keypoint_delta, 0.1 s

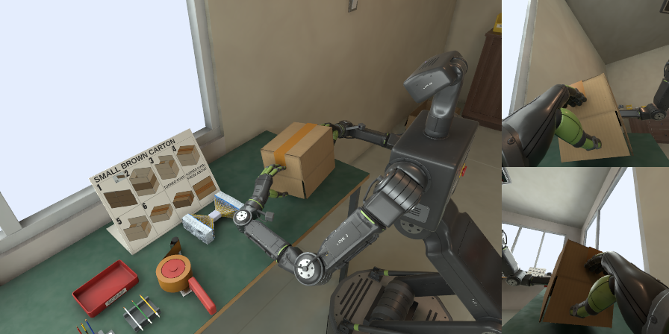R 262 810 1275, -43 29 -85, -51 -86 -4, 82, tips 15 -2 124, 21 95 126, 4 94 125, -12 96 122, -27 96 106. L 71 812 1034, 73 30 61, 8 86 -51, 80, tips 15 2 125, 20 -93 126, 4 -91 125, -13 -96 121, -28 -96 106. Base. Camera 942, -4 58 81, 100 6 0

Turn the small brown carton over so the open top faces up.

R494496492531492486499499498t500500499i501504499m499508501r500500500l500501499 L507494509521494472502497503t500500500i501493499m500489500r500500500l500500500 B500500500
